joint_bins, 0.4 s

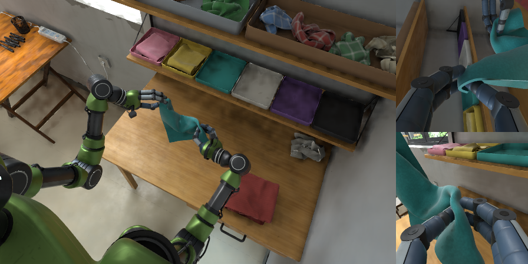R joints 8 11 101 82 -99 30, 615 -77 1105, 67 70 -24, 72 -69 0, 0, tips 0 -11 146, 12 6 147, -12 5 147. L joints 6 19 122 39 -114 -36, 597 87 1219, 55 -82 -17, -11 13 -99, 0, tips 0 7 146, 12 -4 148, -12 -5 147. Torso joints 687. Base. Camera 120 -305 2017, 45 22 -86, 46 -89 1

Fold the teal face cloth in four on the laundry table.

128 127 128 128 130 127 0 128 128 128 128 128 128 128 128 128 128 128 128 127 128 127 0 128 128 128 128 128 128 128 128 128 128 128 128 128
